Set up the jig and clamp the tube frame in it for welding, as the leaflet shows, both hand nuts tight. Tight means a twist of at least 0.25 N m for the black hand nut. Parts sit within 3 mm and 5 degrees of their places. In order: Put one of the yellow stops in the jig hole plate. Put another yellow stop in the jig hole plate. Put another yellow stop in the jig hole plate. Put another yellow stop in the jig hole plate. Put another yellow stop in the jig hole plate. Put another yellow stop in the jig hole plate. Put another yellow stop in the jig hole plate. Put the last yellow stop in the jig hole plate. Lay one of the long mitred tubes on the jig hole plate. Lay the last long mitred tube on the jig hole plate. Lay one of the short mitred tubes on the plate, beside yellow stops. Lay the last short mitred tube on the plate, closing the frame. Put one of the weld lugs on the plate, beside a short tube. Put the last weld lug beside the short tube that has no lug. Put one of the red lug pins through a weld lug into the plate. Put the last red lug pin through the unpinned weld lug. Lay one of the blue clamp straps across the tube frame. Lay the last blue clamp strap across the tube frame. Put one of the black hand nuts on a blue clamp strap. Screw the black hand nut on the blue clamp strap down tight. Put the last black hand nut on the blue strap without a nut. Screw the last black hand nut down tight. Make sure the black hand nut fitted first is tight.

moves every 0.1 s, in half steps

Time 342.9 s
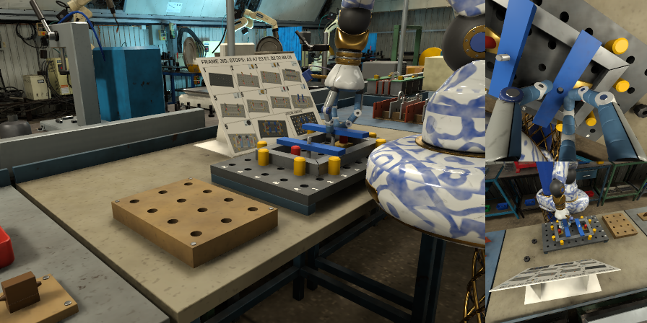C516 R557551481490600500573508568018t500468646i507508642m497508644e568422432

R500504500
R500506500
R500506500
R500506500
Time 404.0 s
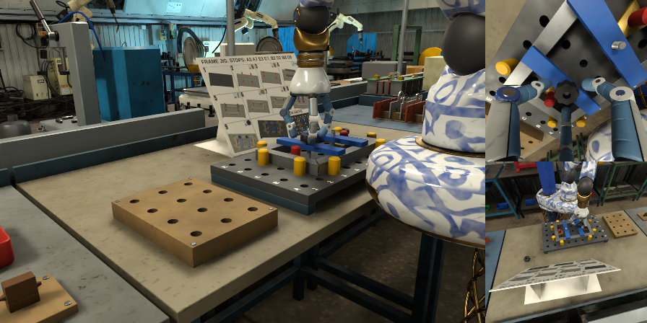C516 R535551462501600500589499455057t500463646i532518646m469518647e555424413

R500500500500398500500
R501500499500392500500
R500500500499394501500
R501500501499394501500
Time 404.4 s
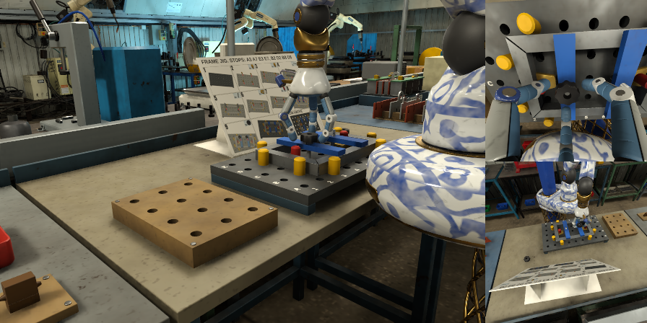C516 R536551461501600500596500528057t500463646i532518646m469518647e560422417

R500498500500394500500
R500498500500394500500
R500500500497394500500
R501500501497394500500
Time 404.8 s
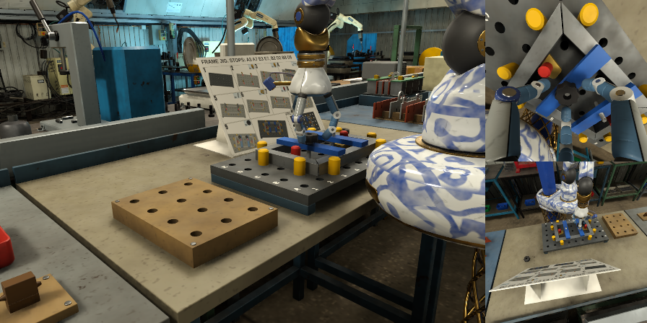C516 R537551462501600500549500587057t500463646i532518646m469518647e564421421

R500498500500394500500
R500498500500394500500
R500498500499396501500
R500500500497394500500
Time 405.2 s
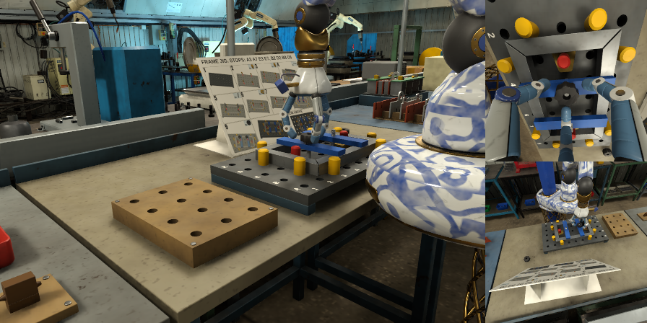C516 R538551463501600500476500597057t500463646i532518646m469518647e567421424

R500500500499392499500
R500500500500392500500
R500500500499394501500
R500500500499394501500
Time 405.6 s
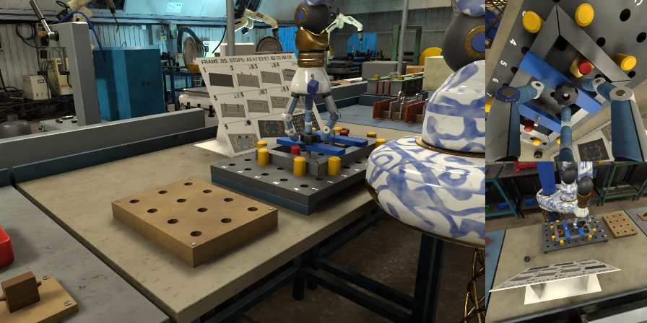C516 R538551464501600500415501553057t500463646i532518646m469518647e569420426

R500500500500394500500
R500500500500394500500
R500500500499392499500
R500500500499394499500
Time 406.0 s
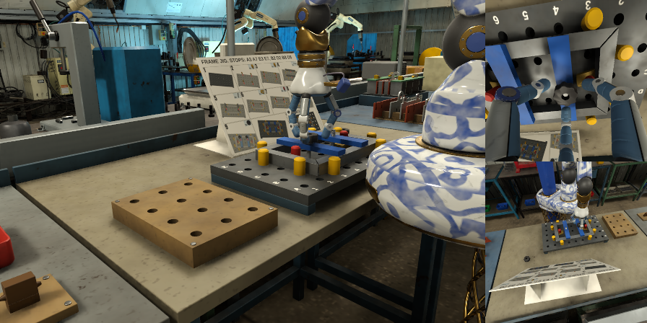C516 R537551465501600500402501478057t500463646i532518646m469518647e571420428

R500500500500394500500
R500500500499394501500
R500500500499398501500
R500500500500406500500
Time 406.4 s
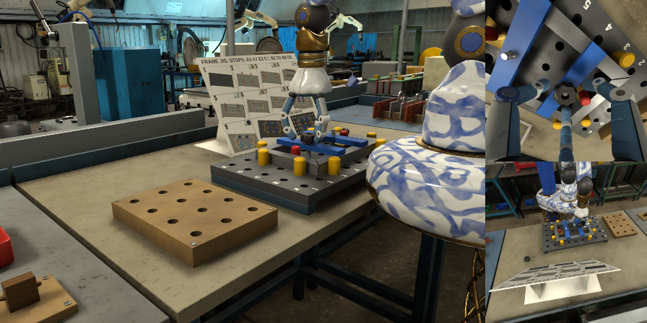C516 R536551465501600500444500417057t500463646i532518646m469518647e573420431

R500498500500420500500
R500498500500440500500
R500500500500460500500
R500500500500480500500
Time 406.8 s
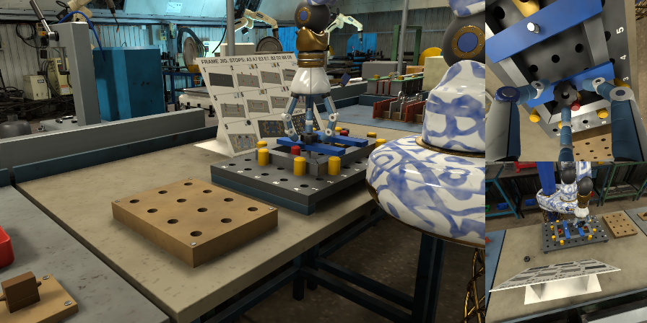C516 R535551464501600500487500401057t500463646i532518646m469518647e574420432

hold
hold
Rt500501500i499500500m501499500
Rt500504500i496498500m504497500
hold
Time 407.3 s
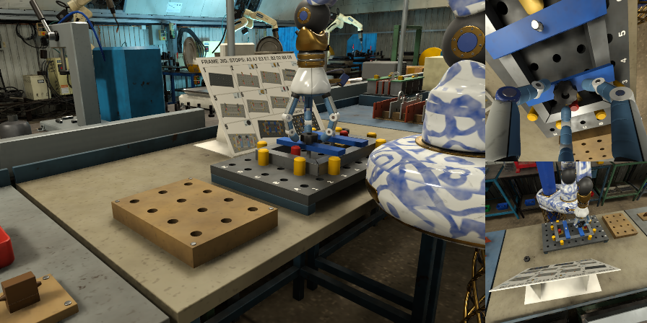C516 R535551464501600500489500401054t500465646i530518646m470517647e574420432

R500502500t500504500i496498500m504498500
Rt500504500i496498500m504498500
R500500500t500504500i497498500m504498500
Rt500504500i497498500m504498500
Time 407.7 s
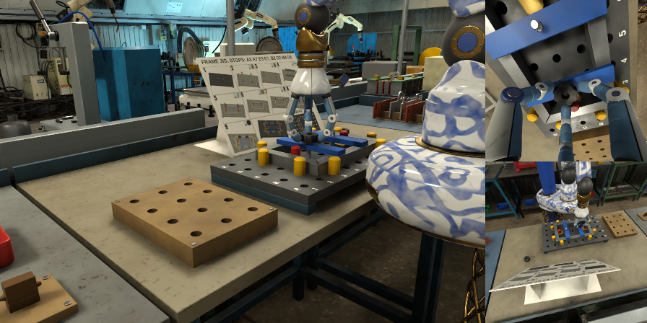C516 R535551464501600500489500401043t500470646i526515646m475515647e574420432

Rt500504500i497498500m504498500
Rt500502500i497498500m504498500
Rt500499500i497498500m504498500
Ri497498500m504497500
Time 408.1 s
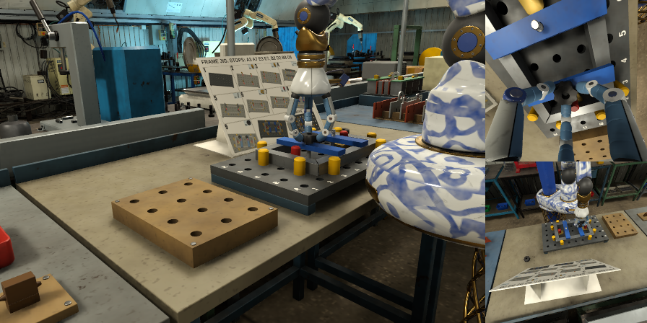C516 R535551464501600500489500401037t500471647i522513646m479512647e574420432

Ri496498500m500500499
Rt500508498i492496497m509495496
Rt500517494i482490491m519489490
Rt500517493i481489489m521488489
hold
Rt500515494
R500500500
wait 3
R500500500500510500500
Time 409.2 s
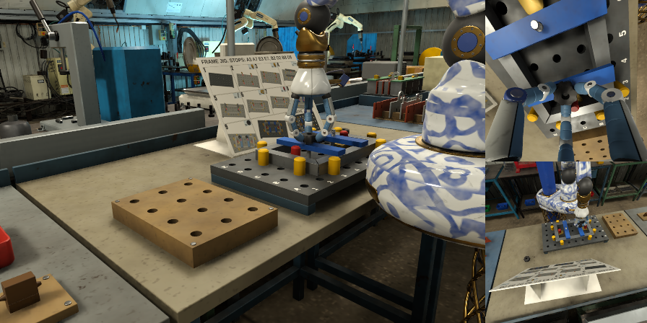C516 R535551464501600500489500401033t500474646i521512646m480511646e574420432

R500500500500522500500
R500500500500538500500
R500500500500554500500i481491491
R500500500500564500500
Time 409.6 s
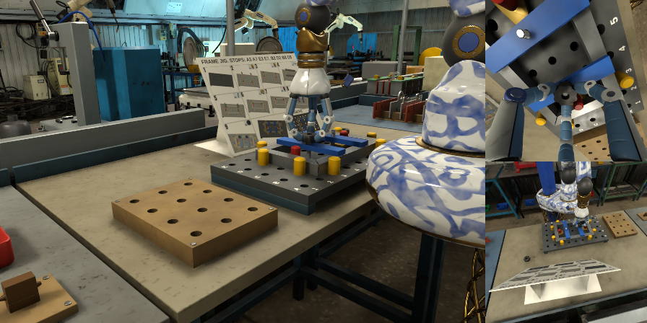C516 R535551464500600500464500407033t500474646i521511646m480512646e573420431

R500500500500568500500t500516494i480491490m521488489
R500500500500566500500t500518492i477490488m523486486
R500500500499566499500t500520491i474488486m526485484
R500500500499566499500i475488486
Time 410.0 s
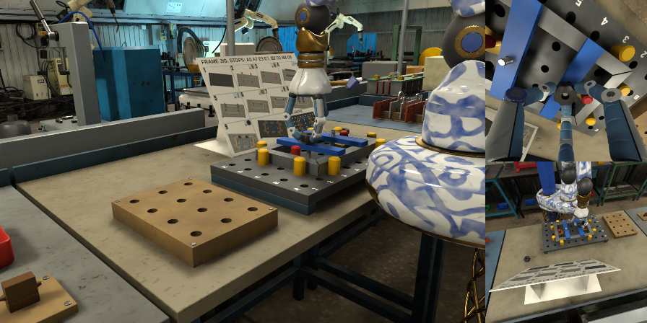C516 R536551465500600500425500434032t500474646i521511646m480512646e572420430

R500502500501568499500
R501502499501566499500t500521491i473488485m527484483
R501502499500566500500
R501500499500566500500
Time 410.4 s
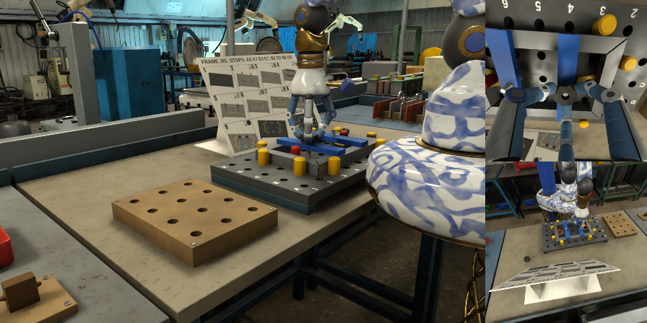C516 R537552465501600500403501476032t500475646i520511646m481512646e570420429

R501500499500566500500
R501500499500566500500
R501500499500566500500
R501500499500566500500
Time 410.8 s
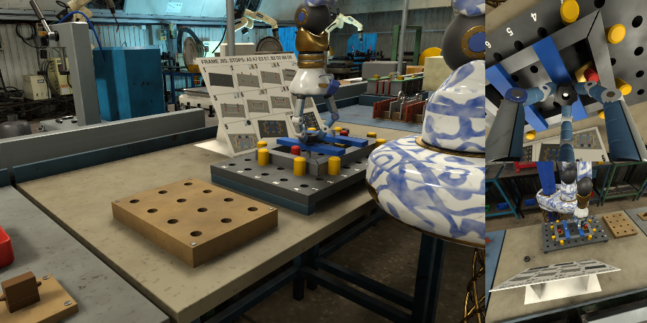C516 R537552465501600500403501523032t500475646i520512646m481513646e569420427

R500500500500568500500
R500500500501566499500
R500500497501566499500
R500500497500568500500i472490485m526481483
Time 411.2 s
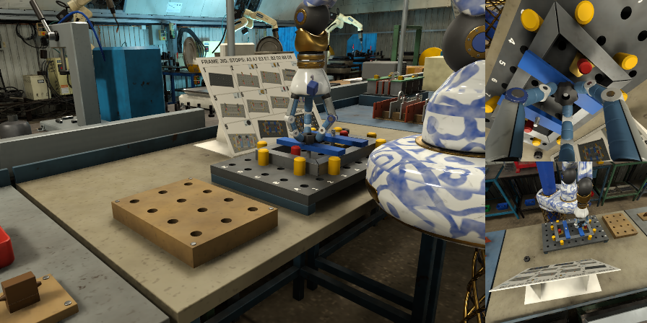C516 R538552464501600500424501565032t500476646i521510646m482514646e568421426

R500500497500566500500t500519491i471492484m525480483
R500500497500554500500
R501500499500536500500i469494484m523478483
R500500500500486500500i469496485m522476483
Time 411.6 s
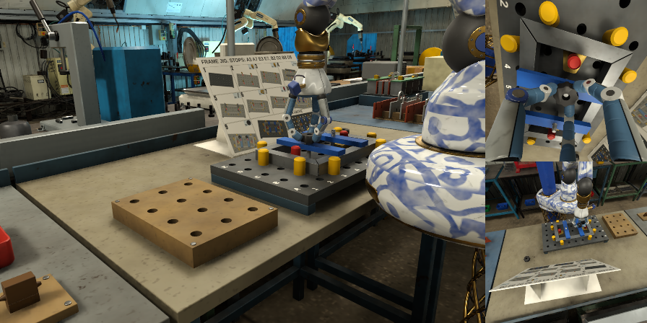C516 R538552463501600500453500588031t500477645i522508645m483517646e567421425

Ri469497485m522475483
Ri468496484
hold
hold
R501500501500506500500
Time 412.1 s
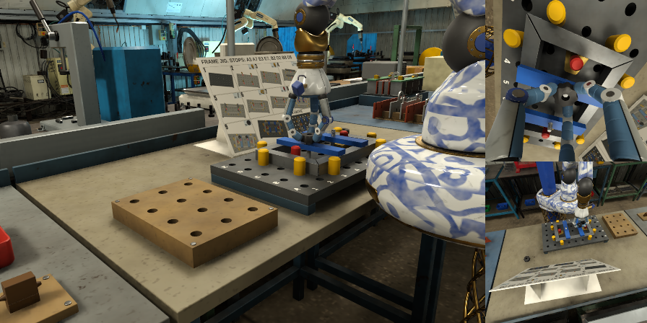C516 R538552463501600500443500582031t500476645i520510645m481515646e567421425

R501500501500512500500i470496484
R501500501500516500500
R501498501500516500500i469498485m524476482
R501498501500516500500
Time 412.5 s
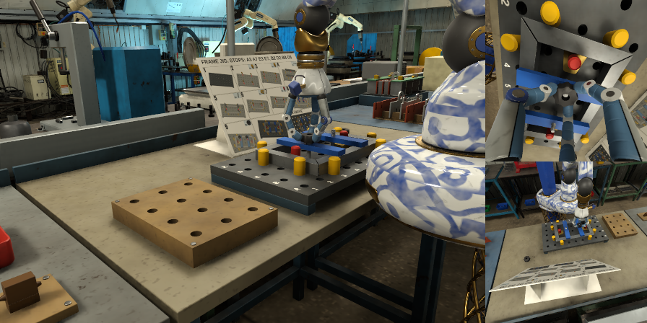C516 R538552463501600500450500587031t500477645i521510645m481515646e567421424

R501500501500516500500t500517492i468499485m523475482
R501500501500514500500
R501500501500510500500
R501500501500510500500i468500484m523474482
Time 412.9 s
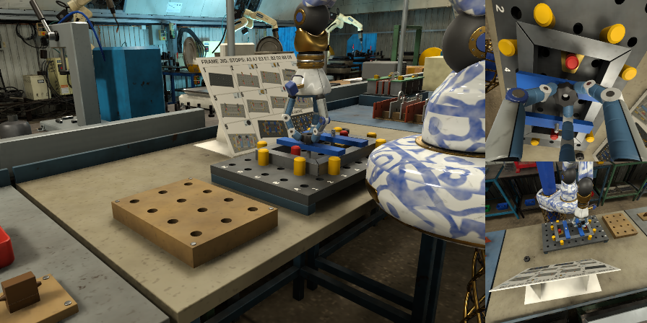C516 R538552463501600500457500590031t500476645i521510645m481515646e566421424

R500500500500500500500
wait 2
Rt501517492i468500484m523473481
hold
Rt500514494i473499488m521479485
Rt500505498i491498497m508491496
R501498501t500499500i501500500m500500501
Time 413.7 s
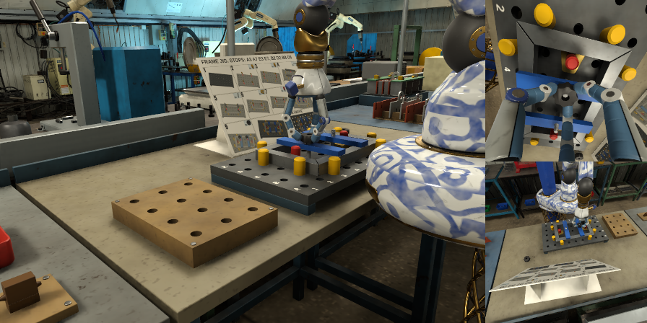C516 R538552463501600500456500590032t500476645i520510646m480515646e566421424

Rt500499500i501501500m499500500
Rt500499500i500502500m498500500
Rt500498500i500502500m498500500
Rt500495500i504504500m494502500
